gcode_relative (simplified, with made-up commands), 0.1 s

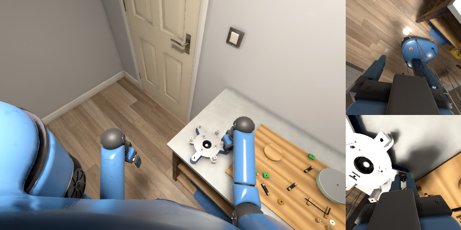R 492 -143 52, 0 0 -100, 56 -83 0, 18. L 263 287 110, 0 0 -100, 0 -100 0, 94. Base. Camera 97 22 836, 53 17 -83, 31 -95 0

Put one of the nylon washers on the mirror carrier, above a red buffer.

T1 G91 G1 X0.0 Y0.0 Z0.0 A0.0 B0.0 C0.0 S29.1
